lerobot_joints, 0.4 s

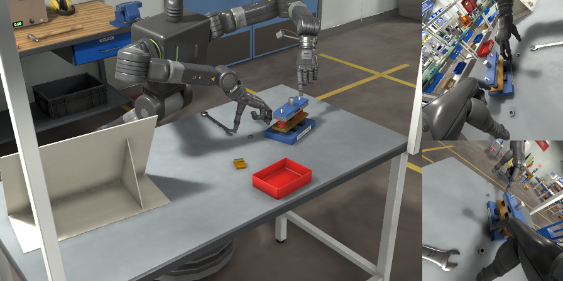R joints 124 47 -120 115 99 -36 3, 473 -109 54, 0 0 -100, 50 86 0, 96, tips 15 -12 123, 24 106 124, 6 106 125, -10 40 66, -21 40 59. L joints 117 50 -104 100 111 -52 -17, 526 145 111, 0 0 -100, -46 89 0, 68, tips 17 9 124, 15 -103 124, 6 -43 74, -10 -40 66, -21 -39 59. Torso joints 179. Base. Camera 1408 -1533 909, -54 69 -47, 80 60 -4
{"right_j1.pos": 123.8, "right_j2.pos": 47.3, "right_j3.pos": -120.4, "right_j4.pos": 114.7, "right_j5.pos": 98.7, "right_j6.pos": -35.5, "right_j7.pos": 2.6, "right_grip.pos": 100, "right_thumb_x.pos": 14.9, "right_thumb_y.pos": -12.3, "right_thumb_z.pos": 122.7, "right_index_x.pos": 23.9, "right_index_y.pos": 105.5, "right_index_z.pos": 123.9, "right_middle_x.pos": 6.3, "right_middle_y.pos": 106.1, "right_middle_z.pos": 125.1, "right_ring_x.pos": -9.8, "right_ring_y.pos": 40.0, "right_ring_z.pos": 65.7, "right_little_x.pos": -21.3, "right_little_y.pos": 39.6, "right_little_z.pos": 59.2, "left_j1.pos": 117.5, "left_j2.pos": 49.6, "left_j3.pos": -103.9, "left_j4.pos": 100.4, "left_j5.pos": 111.0, "left_j6.pos": -52.0, "left_j7.pos": -16.8, "left_grip.pos": 71, "left_thumb_x.pos": 17.5, "left_thumb_y.pos": 9.4, "left_thumb_z.pos": 124.0, "left_index_x.pos": 15.3, "left_index_y.pos": -103.5, "left_index_z.pos": 124.1, "left_middle_x.pos": 6.0, "left_middle_y.pos": -43.4, "left_middle_z.pos": 74.1, "left_ring_x.pos": -9.5, "left_ring_y.pos": -40.4, "left_ring_z.pos": 65.9, "left_little_x.pos": -21.4, "left_little_y.pos": -39.0, "left_little_z.pos": 59.3, "t1.pos": 179.2, "forward.pos": 0.0, "left.pos": 0.0, "turn_left.pos": 0.0}

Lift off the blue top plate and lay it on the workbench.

{"right_j1.pos": 124.6, "right_j2.pos": 47.6, "right_j3.pos": -119.6, "right_j4.pos": 114.7, "right_j5.pos": 100.0, "right_j6.pos": -36.7, "right_j7.pos": 2.2, "right_grip.pos": 100, "right_thumb_x.pos": 14.9, "right_thumb_y.pos": -7.3, "right_thumb_z.pos": 123.1, "right_index_x.pos": 24.0, "right_index_y.pos": 101.0, "right_index_z.pos": 124.4, "right_middle_x.pos": 6.3, "right_middle_y.pos": 104.1, "right_middle_z.pos": 125.1, "right_ring_x.pos": -9.8, "right_ring_y.pos": 40.1, "right_ring_z.pos": 65.9, "right_little_x.pos": -21.1, "right_little_y.pos": 39.9, "right_little_z.pos": 59.1, "left_j1.pos": 118.7, "left_j2.pos": 50.1, "left_j3.pos": -105.2, "left_j4.pos": 102.0, "left_j5.pos": 108.0, "left_j6.pos": -50.6, "left_j7.pos": -10.9, "left_grip.pos": 73, "left_thumb_x.pos": 15.0, "left_thumb_y.pos": 10.4, "left_thumb_z.pos": 123.5, "left_index_x.pos": 15.1, "left_index_y.pos": -103.9, "left_index_z.pos": 124.3, "left_middle_x.pos": 6.5, "left_middle_y.pos": -43.2, "left_middle_z.pos": 73.9, "left_ring_x.pos": -9.6, "left_ring_y.pos": -40.5, "left_ring_z.pos": 65.7, "left_little_x.pos": -21.2, "left_little_y.pos": -39.0, "left_little_z.pos": 58.9, "t1.pos": 179.2, "forward.pos": 0.0, "left.pos": 0.0, "turn_left.pos": 0.0}
